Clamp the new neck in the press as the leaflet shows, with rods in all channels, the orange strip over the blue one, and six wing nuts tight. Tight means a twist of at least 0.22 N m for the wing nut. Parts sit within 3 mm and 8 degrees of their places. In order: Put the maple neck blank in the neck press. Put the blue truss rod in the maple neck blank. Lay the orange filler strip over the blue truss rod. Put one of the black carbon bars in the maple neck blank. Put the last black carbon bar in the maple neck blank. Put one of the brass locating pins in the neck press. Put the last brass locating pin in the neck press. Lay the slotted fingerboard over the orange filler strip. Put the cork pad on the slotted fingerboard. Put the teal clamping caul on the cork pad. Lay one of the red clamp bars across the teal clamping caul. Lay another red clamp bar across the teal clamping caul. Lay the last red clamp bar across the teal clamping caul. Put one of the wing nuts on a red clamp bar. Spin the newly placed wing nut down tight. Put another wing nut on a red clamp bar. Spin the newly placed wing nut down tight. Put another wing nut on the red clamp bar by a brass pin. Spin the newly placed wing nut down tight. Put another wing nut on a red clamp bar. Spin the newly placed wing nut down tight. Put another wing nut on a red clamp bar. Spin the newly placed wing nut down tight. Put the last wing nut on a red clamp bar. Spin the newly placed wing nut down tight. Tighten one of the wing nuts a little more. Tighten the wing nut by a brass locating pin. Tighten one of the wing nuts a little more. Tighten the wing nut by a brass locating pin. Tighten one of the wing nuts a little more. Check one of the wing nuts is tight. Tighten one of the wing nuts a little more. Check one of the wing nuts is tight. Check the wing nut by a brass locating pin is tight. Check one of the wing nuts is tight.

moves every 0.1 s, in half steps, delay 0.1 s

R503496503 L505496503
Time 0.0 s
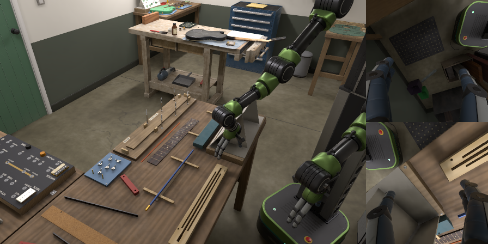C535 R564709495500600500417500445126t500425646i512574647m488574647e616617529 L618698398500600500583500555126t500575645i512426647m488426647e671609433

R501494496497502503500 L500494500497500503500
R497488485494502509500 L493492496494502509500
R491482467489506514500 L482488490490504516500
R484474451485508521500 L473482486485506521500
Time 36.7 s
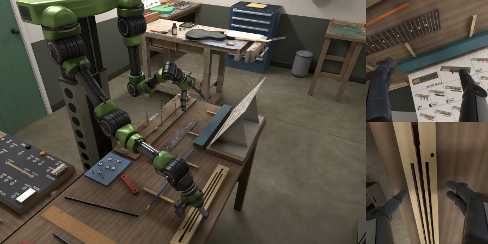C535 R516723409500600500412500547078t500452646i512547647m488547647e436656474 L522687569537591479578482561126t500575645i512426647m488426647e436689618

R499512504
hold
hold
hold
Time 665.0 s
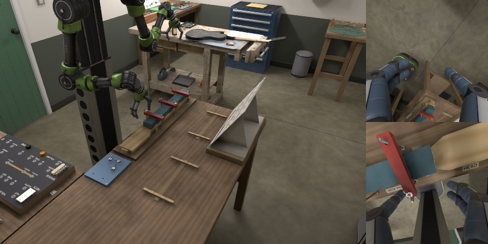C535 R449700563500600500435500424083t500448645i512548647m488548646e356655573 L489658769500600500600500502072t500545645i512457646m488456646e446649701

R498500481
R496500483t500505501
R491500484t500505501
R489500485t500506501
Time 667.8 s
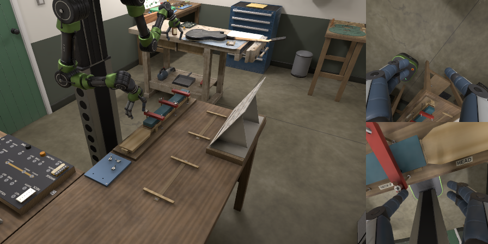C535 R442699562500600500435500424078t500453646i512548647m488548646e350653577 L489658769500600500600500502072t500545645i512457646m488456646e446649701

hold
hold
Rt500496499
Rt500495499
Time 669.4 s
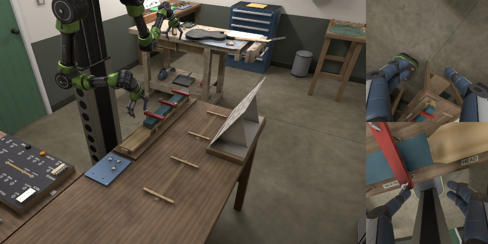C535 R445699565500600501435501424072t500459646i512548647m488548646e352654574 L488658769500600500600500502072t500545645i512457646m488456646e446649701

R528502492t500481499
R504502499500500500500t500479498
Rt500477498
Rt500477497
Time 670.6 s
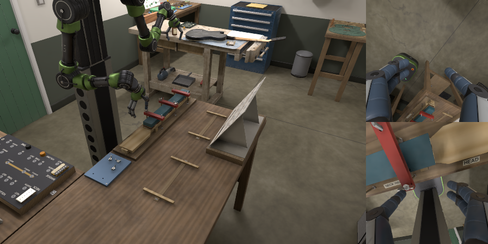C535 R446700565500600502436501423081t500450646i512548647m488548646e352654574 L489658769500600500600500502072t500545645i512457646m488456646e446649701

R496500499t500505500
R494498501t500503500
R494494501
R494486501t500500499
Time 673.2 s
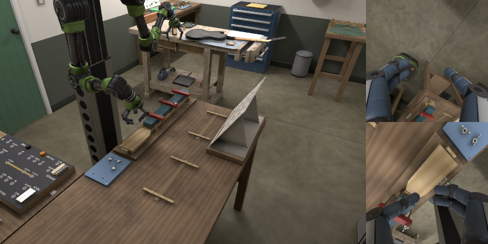C535 R446694527500600500405500470025t500479629i512520631m488521630e367657577 L489658769500600500600500502072t500545645i512457646m488456646e446649701

R476522417498546500500t500502499i500498499m500499499
R464528408500546500500t500502501i500497501m500497501
R453532399500546500500t500501500i500499500m500498500
R446536393498544500500t500503499i500498499m500497499
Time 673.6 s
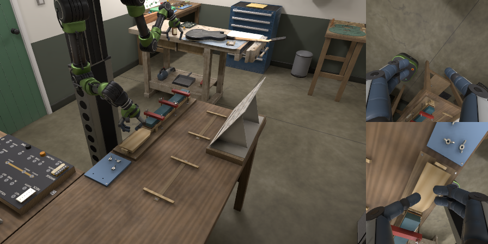C535 R443697513500600500400500496021t500481629i512519630m488520630e370657576 L489658769500600500600500502072t500545645i512457646m488456646e446649701

R442540392498544500500t500501500i500499500m500499500
R442548392498542502500t500502499i500498499m500498499
R444552393498542502500t500500501i500500501m500499500
R449560400498538502500
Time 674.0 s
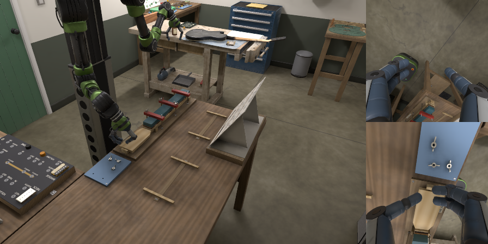C535 R435704495500600501402500522018t500483629i512517630m488517630e375658573 L489658769500600500600500502072t500545645i512457646m488456646e446649701

R455562410498534502500t500499501m500500501
R463556428498526500500
R473548447498520500500
R483540467
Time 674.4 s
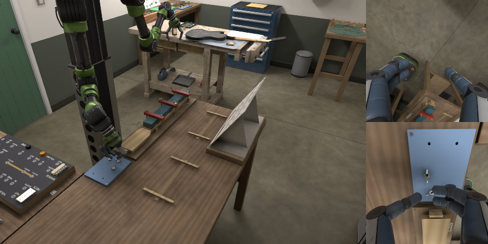C535 R427714480500600500409500541018t500482629i512517631m488517631e379658567 L489658769500600500600500502072t500545645i512457646m488456646e446649701

R491536484
R497530495
R498526498
R500516500500500500500
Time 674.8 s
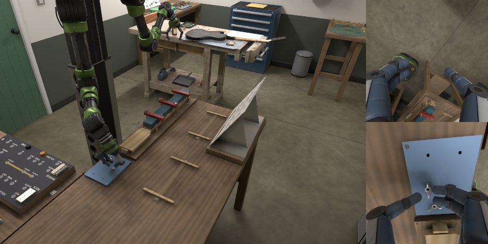C535 R425720476500600500411500546018t500482629i512517631m488517631e379658564 L489658769500600500600500502072t500545645i512457646m488456646e446649701

hold
R498502500
hold
hold
R498502502
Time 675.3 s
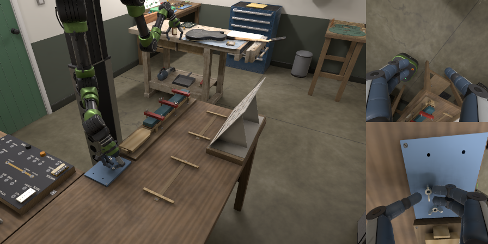C535 R425722476500600500411500546018t500482629i512517631m488517631e380658564 L489658769500600500600500502072t500545645i512457646m488456646e446649701

R498506502
R498510502
R498514500
R500514500
R498514498
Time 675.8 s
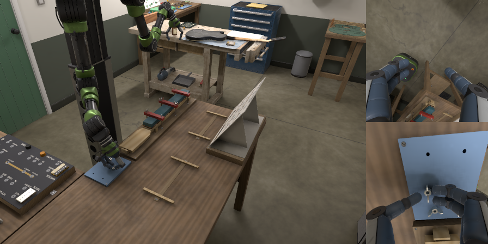C535 R425724476500600500411500546018t500482629i512517631m488517631e380658564 L489658769500600500600500502072t500545645i512457646m488456646e446649701

R498512498
hold
R498506500
R498504500
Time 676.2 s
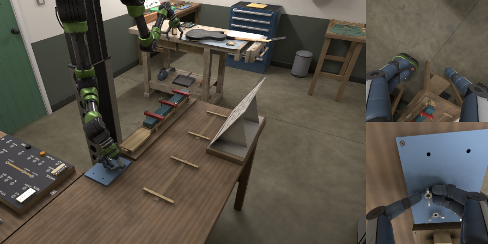C535 R425726476500600500411500546018t500482629i512517631m488517631e380658564 L489658769500600500600500502072t500545645i512457646m488456646e446649701

R498504500
R498506500
hold
R498500500
hold
Rt500499501
hold
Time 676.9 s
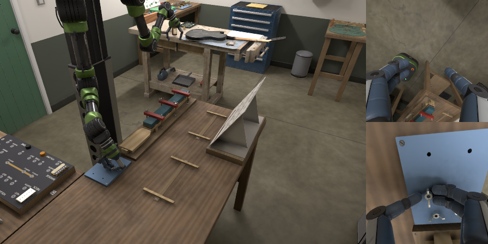C535 R425726476500600500411500546018t500482629i512517631m488517631e380658564 L489658769500600500600500502072t500545645i512457646m488456646e446649701

hold
Rt500499501
Rt500504501i500495500m500495500
Rt500505500
Rt500505500i500495500m500495500
Rt500505500i500495500m500494500
Rt500505500i500495500m500495500
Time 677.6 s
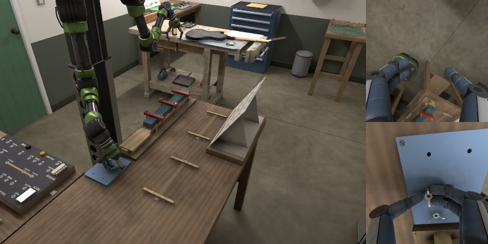C535 R425726476500600500411500546010t500486629i512513631m488513631e380658564 L489658769500600500600500502072t500545645i512457646m488456646e446649701

Rt500501500i500495500m500497500
Rt500501499i500499499m500498498
Rt500503497i500498498m500497497
Rt500505497i500498498m500496497
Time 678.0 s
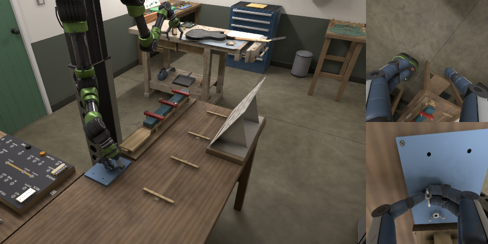C535 R425726476500600500411500546005t500488630i512510631m488510632e380658564 L489658769500600500600500502072t500545645i512457646m488456646e446649701

R498502500
hold
hold
R496502499
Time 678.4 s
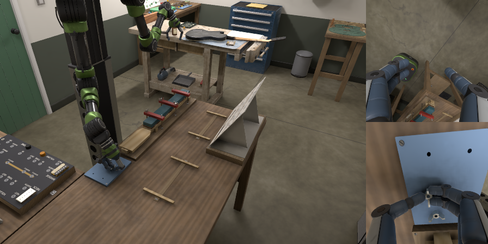C535 R425726476500600500411500546004t500489629i512510630m488510631e380658564 L489658769500600500600500502072t500545645i512457646m488456646e446649701

hold
hold
R498502500
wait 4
R498498500
R498492500
R498482500
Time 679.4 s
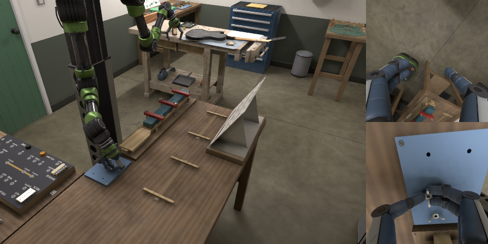C535 R425726476500600500411500546004t500489629i512510630m488510631e380658564 L489658769500600500600500502072t500545645i512457646m488456646e446649701

R498474500
R498466500500494500500
R501460504500486500500
R511450517500474500500
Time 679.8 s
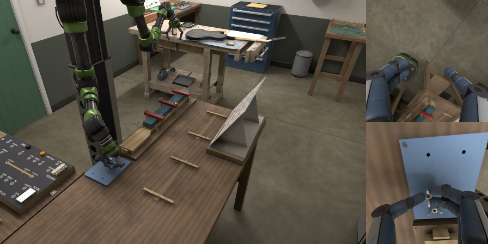C535 R425722476500600500410500544004t500489629i512510631m488510631e380658564 L489658769500600500600500502072t500545645i512457646m488456646e446649701

R523442532500466500500
R535440551502458500500
R545442564502456500500
R546448570502454500500
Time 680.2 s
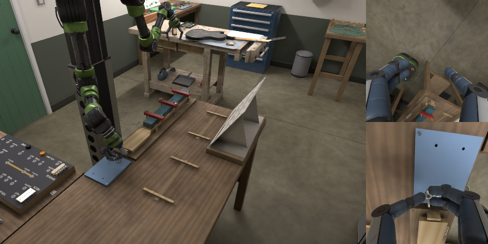C535 R429713482500600500403500526004t500489629i512510631m488510631e379658565 L489658769500600500600500502072t500545645i512457646m488456646e446649701

R544452569500452498500
R540458569502452498500i500497498m500497499
R538462566502452498500
R536466568502452500500
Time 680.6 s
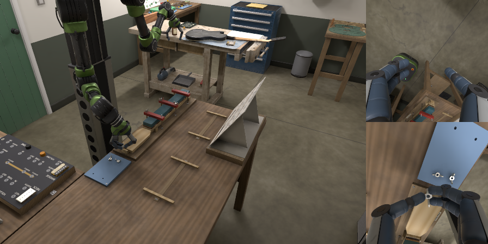C535 R437705493500600499400500499004t500489629i512510630m488510631e378658568 L489658769500600500600500502072t500545645i512457646m488456646e446649701

R536468568500452500500
R535472570502452500500
R538474568502452498500
R540480569502452498500
